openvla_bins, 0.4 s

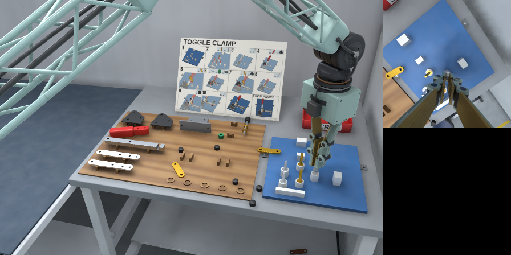R 364 93 1014, 5 83 55, 49 46 -74, 6. Base. Camera 744, -6 -83 -55

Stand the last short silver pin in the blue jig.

129 131 130 128 128 128 0 128 128 128
